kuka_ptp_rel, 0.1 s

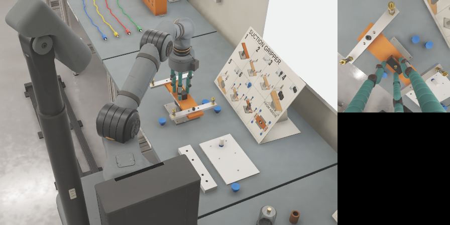R joints 12 36 62 53 -21 76 112, 546 -401 115, 0 0 -100, -2 -100 0, 46. Torso joints 849. Base. Camera -695 229 1273, 67 -31 -67, -42 -91 0

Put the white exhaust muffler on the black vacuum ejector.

PTP_REL {A1 0.89, A2 -1.11, A3 -1.64, A4 -0.06, A5 -0.79, A6 2.14, A7 -1.79}
